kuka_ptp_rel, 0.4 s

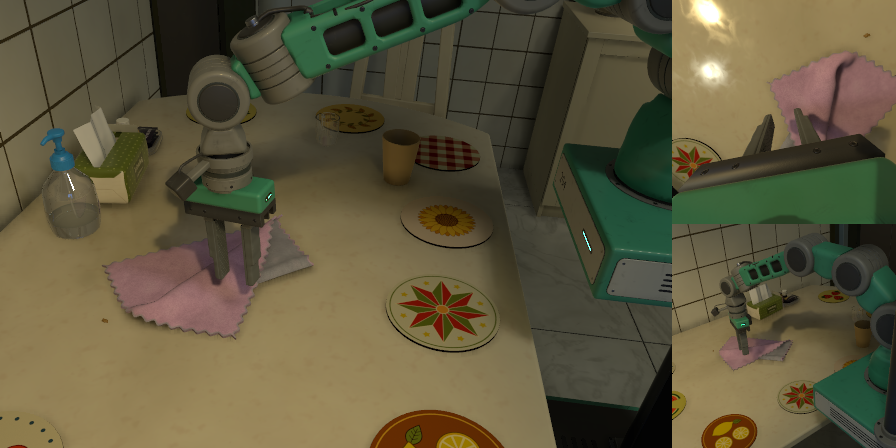R joints -12 50 22 49 -5 62 -62, 647 147 829, -5 3 -100, 98 -20 -6, 36. Torso joints 542. Camera 454 792 1357, 7 -83 -55, -99 -12 5

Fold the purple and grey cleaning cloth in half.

PTP_REL {A1 -5.01, A2 1.68, A3 -0.73, A4 -1.85, A5 4.41, A6 -0.79, A7 -7.40}
